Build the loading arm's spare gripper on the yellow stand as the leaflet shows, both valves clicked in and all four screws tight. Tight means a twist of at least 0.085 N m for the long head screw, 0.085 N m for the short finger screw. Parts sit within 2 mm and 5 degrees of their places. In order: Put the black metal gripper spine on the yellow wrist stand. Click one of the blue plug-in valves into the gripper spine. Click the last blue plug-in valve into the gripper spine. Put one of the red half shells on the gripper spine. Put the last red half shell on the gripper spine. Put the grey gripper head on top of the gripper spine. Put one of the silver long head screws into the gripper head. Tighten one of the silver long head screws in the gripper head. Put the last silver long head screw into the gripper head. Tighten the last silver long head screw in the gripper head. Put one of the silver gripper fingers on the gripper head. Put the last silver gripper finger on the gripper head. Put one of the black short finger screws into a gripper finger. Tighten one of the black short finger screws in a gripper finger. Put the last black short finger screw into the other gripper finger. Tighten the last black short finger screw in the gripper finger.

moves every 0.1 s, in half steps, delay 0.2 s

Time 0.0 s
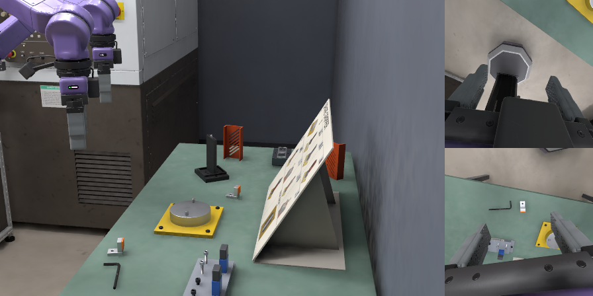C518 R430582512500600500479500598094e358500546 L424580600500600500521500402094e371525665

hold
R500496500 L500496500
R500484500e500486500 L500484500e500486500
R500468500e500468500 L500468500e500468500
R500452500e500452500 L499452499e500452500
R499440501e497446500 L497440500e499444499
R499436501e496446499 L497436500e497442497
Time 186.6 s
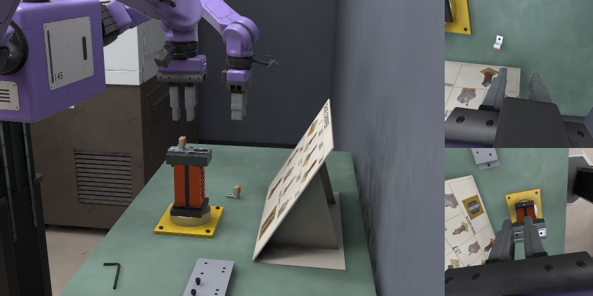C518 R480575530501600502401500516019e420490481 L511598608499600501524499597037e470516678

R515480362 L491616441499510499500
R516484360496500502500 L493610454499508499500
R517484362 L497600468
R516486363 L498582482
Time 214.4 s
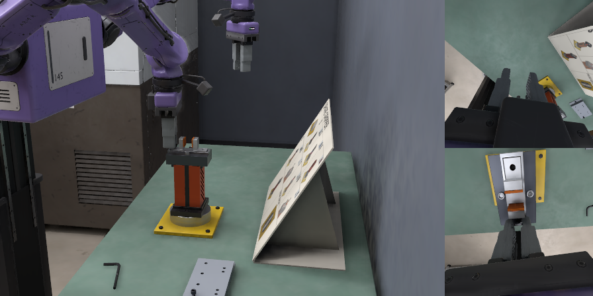C518 R470599557500600500505500400013e437501493 L514568633500600500550500414028e454512692

R501500496500456500487
hold
hold
hold
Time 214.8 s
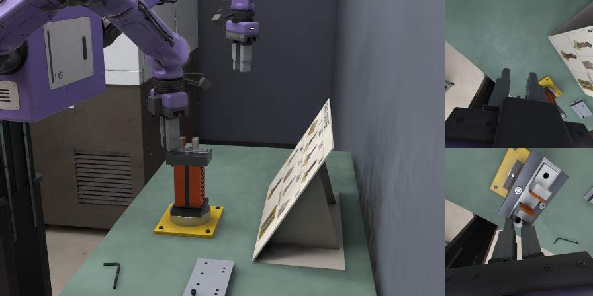C518 R470599556500600500557500418009e437502492 L514568633500600500550500414028e454512692

R500500500500508500500
R499500504500542500500
R496500507500584500500
R498500511500614500500
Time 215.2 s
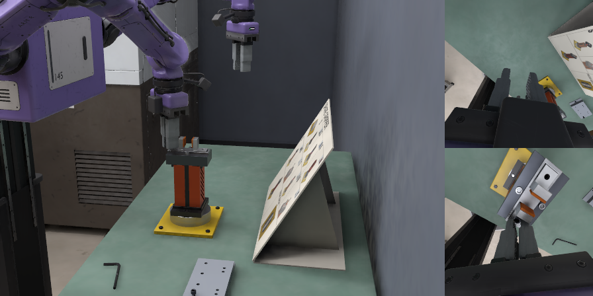C518 R470599556500600500557500418009e437502491 L514568633500600500550500414028e454512692

R499498513500624500500e501490517
R502498513500626500500e501488520
R503498511500626500500e501488520
R505500510500626500500e502492518
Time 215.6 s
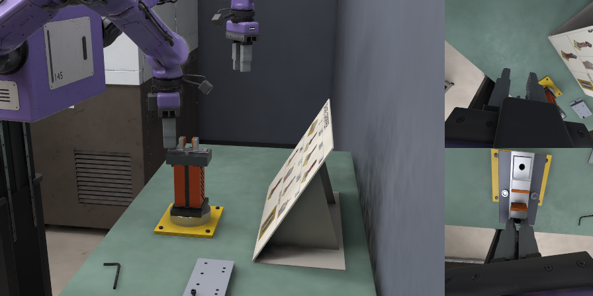C518 R470599557500600500503500400009e437501493 L514568633500600500550500414028e454512692

R506500508500620500500e501492517
R506498505500584500500
R503498503500544500510
R500498500500514500505
